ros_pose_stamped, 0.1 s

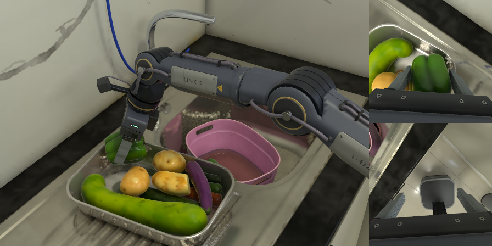R 442 62 1036, 0 0 -100, 0 -100 0, 110. L 564 700 927, 10 37 -92, 97 -26 0, 77. Camera -351 743 1652, 79 -16 -59, -21 -98 -2
right_pose: {position: {x: 0.4415, y: 0.0615, z: 1.0356}, orientation: {x: 1.000, y: 0.000, z: -0.001, w: 0.001}}
right_gripper: {position: 0.1100}
left_pose: {position: {x: 0.5643, y: 0.7005, z: 0.9274}, orientation: {x: -0.778, y: -0.596, z: -0.157, w: 0.118}}
left_gripper: {position: 0.0767}

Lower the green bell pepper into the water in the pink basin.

right_pose: {position: {x: 0.4414, y: 0.0614, z: 1.0356}, orientation: {x: 1.000, y: 0.000, z: -0.001, w: 0.000}}
left_pose: {position: {x: 0.5676, y: 0.6906, z: 0.9640}, orientation: {x: -0.778, y: -0.597, z: -0.157, w: 0.119}}
left_gripper: {position: 0.0721}
